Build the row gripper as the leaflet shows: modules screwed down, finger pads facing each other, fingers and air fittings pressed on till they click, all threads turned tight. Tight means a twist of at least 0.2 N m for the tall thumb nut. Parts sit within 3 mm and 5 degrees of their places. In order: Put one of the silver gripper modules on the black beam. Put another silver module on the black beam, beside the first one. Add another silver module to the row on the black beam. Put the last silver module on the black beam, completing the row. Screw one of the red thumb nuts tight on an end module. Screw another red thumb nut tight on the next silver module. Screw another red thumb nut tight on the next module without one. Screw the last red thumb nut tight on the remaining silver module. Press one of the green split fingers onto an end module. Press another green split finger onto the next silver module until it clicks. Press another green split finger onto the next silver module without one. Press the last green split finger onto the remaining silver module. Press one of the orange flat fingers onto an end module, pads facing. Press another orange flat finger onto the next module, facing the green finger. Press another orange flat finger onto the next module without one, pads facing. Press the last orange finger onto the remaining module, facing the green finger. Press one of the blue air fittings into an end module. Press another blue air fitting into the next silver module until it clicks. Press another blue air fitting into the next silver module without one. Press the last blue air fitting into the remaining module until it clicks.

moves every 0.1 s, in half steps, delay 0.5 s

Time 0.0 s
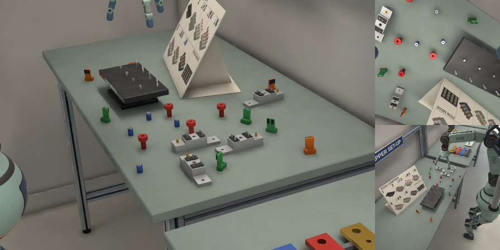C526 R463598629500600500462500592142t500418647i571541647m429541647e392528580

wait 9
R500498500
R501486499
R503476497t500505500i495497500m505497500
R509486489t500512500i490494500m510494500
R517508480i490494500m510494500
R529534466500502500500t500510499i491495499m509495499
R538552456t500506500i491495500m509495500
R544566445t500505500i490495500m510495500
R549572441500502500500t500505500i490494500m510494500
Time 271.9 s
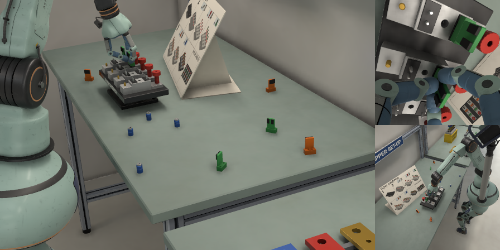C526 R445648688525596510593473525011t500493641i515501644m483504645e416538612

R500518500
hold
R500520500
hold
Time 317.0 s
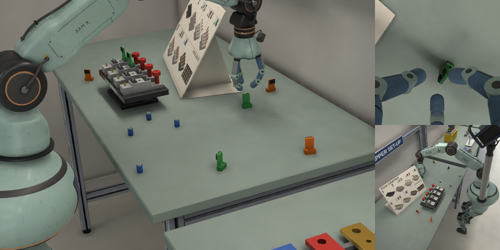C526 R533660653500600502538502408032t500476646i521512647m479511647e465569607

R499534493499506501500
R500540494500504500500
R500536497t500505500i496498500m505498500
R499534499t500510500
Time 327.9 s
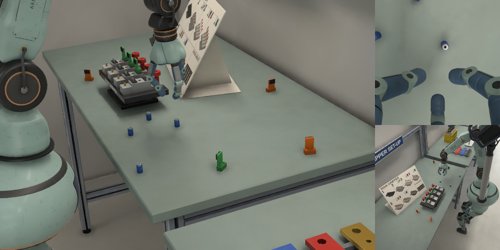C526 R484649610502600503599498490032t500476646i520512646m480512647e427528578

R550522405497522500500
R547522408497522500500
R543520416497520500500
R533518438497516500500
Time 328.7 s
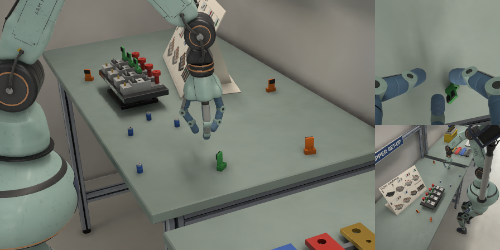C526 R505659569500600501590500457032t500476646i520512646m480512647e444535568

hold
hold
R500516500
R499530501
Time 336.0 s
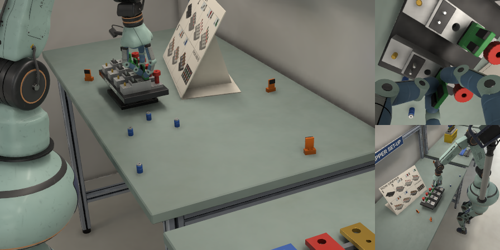C526 R458649658508600505591490541013t500493641i517503645m482503645e423531595

R500490500
hold
hold
hold
Rt500501499i483494491m517495491
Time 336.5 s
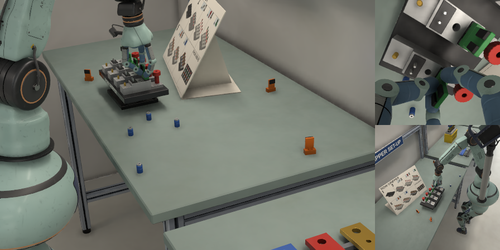C526 R458649658507600505591492541012t500493641i517503646m482503645e422531595

R500494500t500494502i491499496m509499496
Rt500487504i500507500m499504500
R499496499t500485505i503509501m496507501
Ri505508501m496508501
Ri504507500m498509501
Ri502502500m500504500
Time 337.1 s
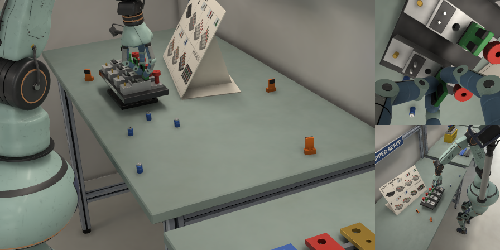C526 R458648658507600504591492541014t500492642i517502646m482502645e422531595

Ri500501500
hold
hold
R500480500
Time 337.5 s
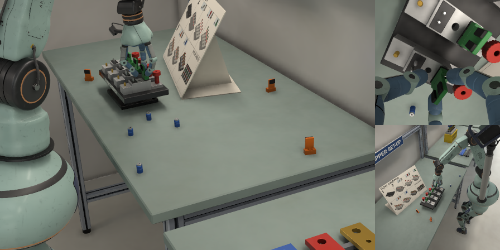C526 R458647658507600505591491541031t500477647i521511646m479510646e422531595

R499458501500496500500
R492442509499484501500
R485438519497470500500
R477452531496452498500
R471470537494438500500
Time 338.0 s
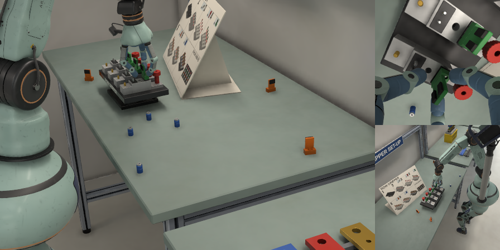C526 R458646658507600505591492541032t500477647i521512646m480512646e422531594

R468488542494430500500
R466500543496428498500
R466510543496426498500
R466516543494426500500
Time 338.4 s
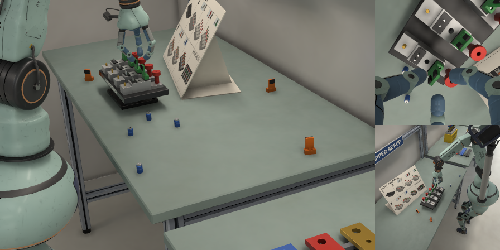C526 R455634661507600505579492560032t500477647i521512646m480512646e418529591

R468518542494428500500
R466516543496428498500
R466516540496428498500
R466516540496428498500
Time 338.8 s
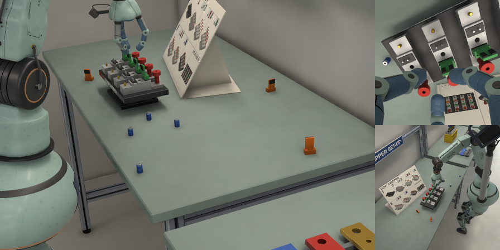C526 R448633670506600504537494593032t500477647i521512646m480512646e418530596

R466516543497426500500
R466516543497426500500
R466518543497428500500
R468518542497428500500
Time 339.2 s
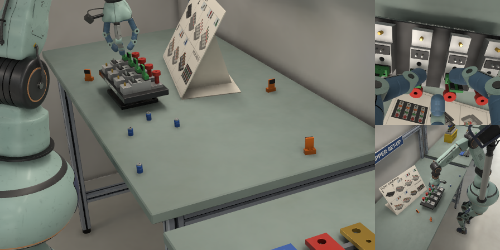C526 R441637680505600502483499598032t500477647i521512646m480512646e417534604

R468516542497426500500
R466516540497428500500
R466516540497428500500
R466516543499426501500
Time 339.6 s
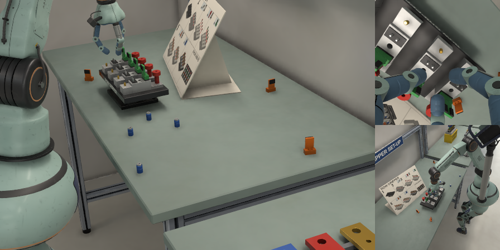C526 R433640689504600502434501575032t500477647i521512646m480512646e416538612

R466516543499426501500
R466516540499428501500
R466516540500428500500
R466518543500428500500
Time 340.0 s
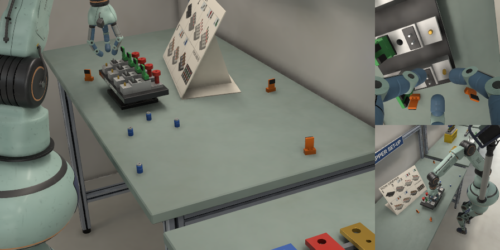C526 R426644698503600501404503529032t500477647i521512646m480512646e414543620

R466518543499428501500
R468518542499426501500
R468518542500426500500
R468518542500428500500
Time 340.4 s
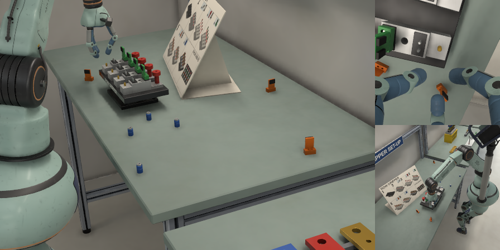C526 R419647707502600501403502474032t500477647i521512646m480512646e411549628

R469526538500434500500
R473536532501442501500
R483540523501460501500
R492536512500480500500
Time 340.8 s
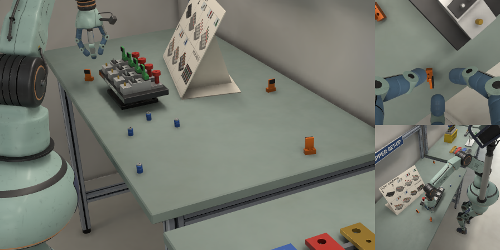C526 R411651716501600500432501427032t500477647i521512646m480512646e408557636

R496524504500492500500
hold
hold
hold
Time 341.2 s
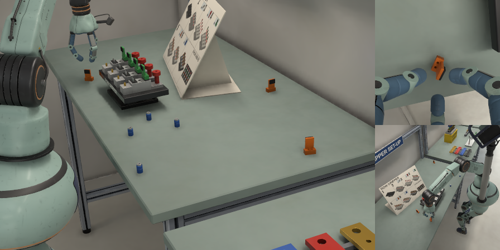C526 R406658723501600500467500405032t500477647i521512646m480512646e405565642

R500514497
R499530496
R497536497
R499532499t500506499i495497500m504497500
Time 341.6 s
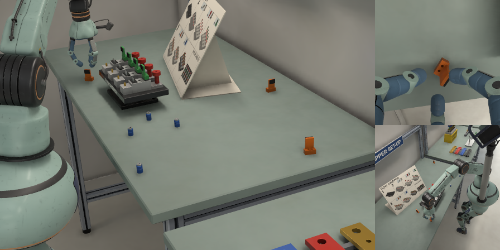C526 R405661724501600500471500404032t500477647i521512646m480512646e405567643

R500530500i492495500m508495500
R500528500t500506500i496497500m503498500
R500516500t500504500i500500499m500501500
Rt500501500i496499499m503499499
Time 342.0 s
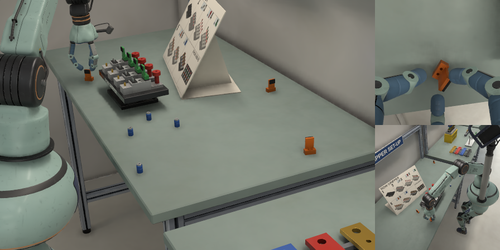C526 R405666723501600500471500404032t500477647i521512646m480512646e405569644

Rt500504497i491496496m509496496
Rt500505497i488494495m512494495
Rt500508496i484492492m516492492
Rt500507496i483493491m517493491
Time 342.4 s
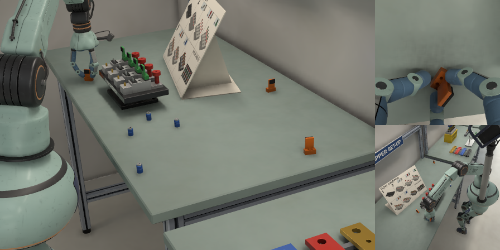C526 R405671723501600500471500404022t500483647i518509647m482509647e405571645

hold
Rt500502499
hold
hold
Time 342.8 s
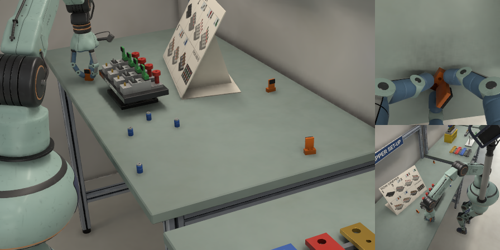C526 R405672723501600500471500404015t500489643i517506646m483506646e405571645

hold
R500482500
R501460501
R501432501500502500500
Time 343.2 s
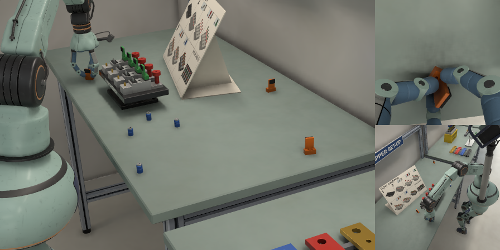C526 R405672723501600500471500404012t500493641i517503645m483503645e405571645

R503416497500508500500
R506416495500526500500
R509428492500542500500
R512448489501556499500
R515464487501566499500
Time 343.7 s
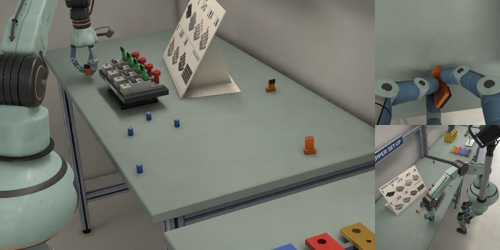C526 R405663723501600500470500405011t500493641i516503645m483503645e405567643

R516478485501570499500
R516486485503570500500
R516492485503572500500
R516496485501572501500
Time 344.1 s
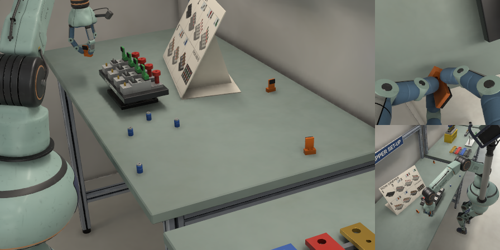C526 R407648722501600501444502417011t500493641i516503645m483503645e405560638

R516498485501570501500
R516498485501570499500
R516498485501570499500
R516498485503570500500
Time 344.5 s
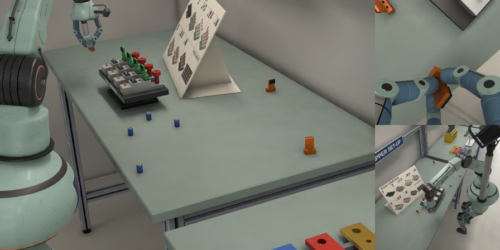C526 R410644719502600502410503457011t500493641i516503645m483503645e407556635

R518498487504570502500
R516498485504570502500
R516496485504570499500
R516498485503570500500
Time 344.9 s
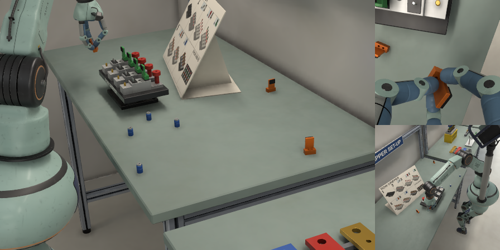C526 R414644715504600502400503509011t500493641i516503645m483503645e408553632

R516498485504572502500
R516498485504572502500
R516496485506570500500
R516498485506570500500
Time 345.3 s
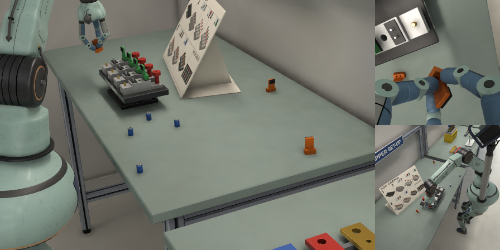C526 R418643712505600503419502558011t500493641i516503645m483503645e410550629

R516498485505570503500
R516498485505570503500
R516498485505572503500
R516498485507572502500
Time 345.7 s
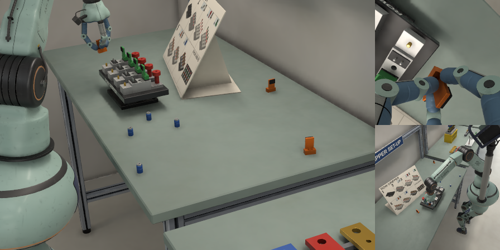C526 R421643709506600504460499592011t500493641i516503645m483503645e411548627

R516496485507570502500
R516498485505570503500
R516498485505570503500
R516498488507570502500
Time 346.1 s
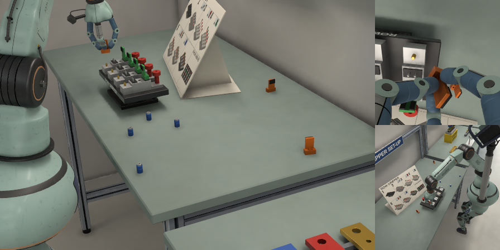C526 R425643706506600505513494599011t500493641i516503645m483503645e413546624

R515498487507564502500
R513502488505558503500
R510506491505544503500
R506510495504528502500
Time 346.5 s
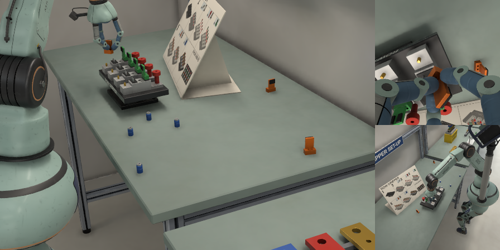C526 R429642703508600506561490579011t500493641i516503645m483503645e414544621

R503508497
R501504499500504500500
R500500500
hold
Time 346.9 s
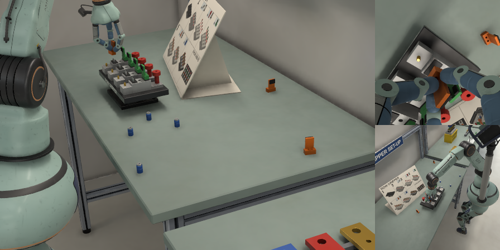C526 R432643700509599507588489546011t500493641i516503645m483503645e415542619

hold
R499504499502500496500
R497508500502500493500
R499510501503500492500
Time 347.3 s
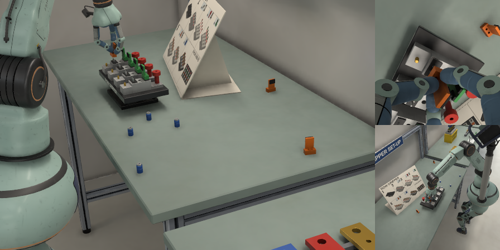C526 R432644700509599507591489540011t500493641i516503645m483503645e415543619

R499510501502498493500
R500510500502500496500
R500510500
R500510500
R500510500
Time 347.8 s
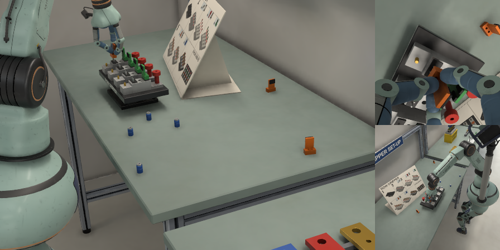C526 R432645700512599508591486540011t500493641i516503645m483503645e414542619

R500506500
hold
hold
Ri488497495m512497495
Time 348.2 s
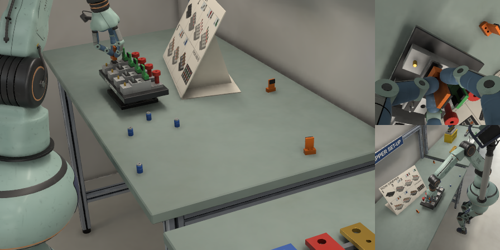C526 R432647700515598510590483540011t500493641i516503645m483503645e414543620

R500498500i496499499m504499499
Rt500499500i501501500m499501500
Rt500497500i503502500m497502500
Rt500495501i504503500m496503500
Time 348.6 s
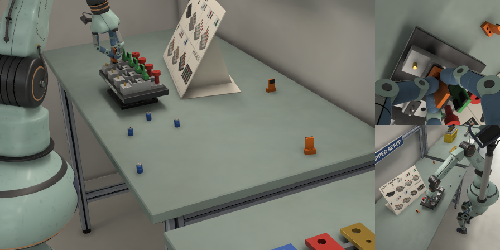C526 R432648700515598510590483540011t500493641i516503645m483503645e414543620

hold
Rt500494501i501503500m499502500
Rt500492503i500504501m500504501
R500500500499500501500t500491503i500505501m500505501
